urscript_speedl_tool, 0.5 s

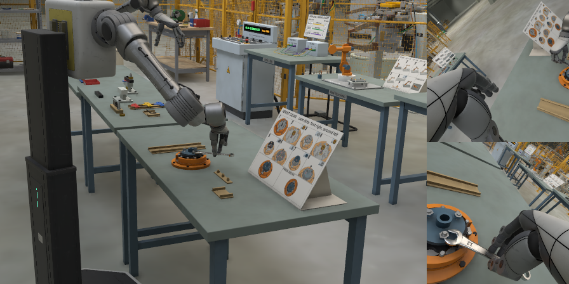R 22 676 2168, -5 100 6, 30 -4 95, 8, tips 16 38 134, 26 62 136, 7 63 135, -11 47 60. L -208 276 2587, 0 100 0, -98 0 22, 104, tips 9 10 133, 25 -112 135, 6 -113 135, -11 -113 131. Base. Camera 743, 0 28 96, 100 -2 0

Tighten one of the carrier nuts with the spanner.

speedl(in_tool([0.016, -0.028, 0.002, -0.01, 0.00, 0.26]), a=5) # right
rq_move(255) # right
set_thumb([0.000, 0.000, 0.000]) # right
set_index([0.000, 0.000, 0.000]) # right
set_middle([0.000, 0.000, 0.000]) # right
set_ring([0.000, 0.000, 0.000]) # right
speedl(in_tool([0.000, 0.000, 0.000, 0.00, 0.00, 0.00]), a=5) # left
rq_move(0) # left
set_thumb([0.000, 0.000, 0.000]) # left
set_index([0.000, 0.000, 0.000]) # left
set_middle([0.000, 0.000, 0.000]) # left
set_ring([0.000, 0.000, 0.000]) # left
set_base([0.000, 0.000, 0.000])
